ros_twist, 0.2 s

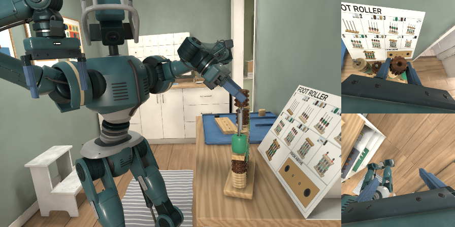R 259 -326 345, 0 0 -100, 0 -100 0, 110. L 549 65 278, 69 25 -68, 35 -94 0, 40. Base. Camera 841 -560 408, -66 71 -25, 74 67 -7

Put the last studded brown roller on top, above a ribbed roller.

right_twist: {linear: {x: 0.000, y: 0.000, z: 0.000}, angular: {x: 0.00, y: 0.00, z: 0.00}}
right_gripper: {position: 0.110}
left_twist: {linear: {x: -0.008, y: 0.000, z: -0.019}, angular: {x: 0.00, y: 0.00, z: 0.00}}
left_gripper: {position: 0.030}
cmd_vel: {linear: {x: 0.000, y: 0.000}, angular: {z: 0.00}}
